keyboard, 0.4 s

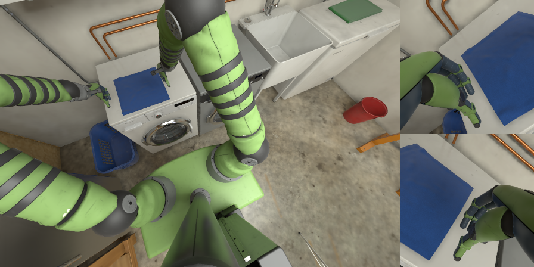R -202 643 585, 0 100 -1, -53 1 85, 36, tips 15 15 147, 23 66 144, 6 66 143. L -522 640 439, 0 100 -1, 29 -1 -96, 36, tips 15 -15 146, 23 -67 144, 6 -66 144. Camera 761, 0 93 36, 100 0 0

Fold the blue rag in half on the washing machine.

R> a17 f56 s20 q2 l1 L> d25 f56 w2 k1 e3 l1 x1
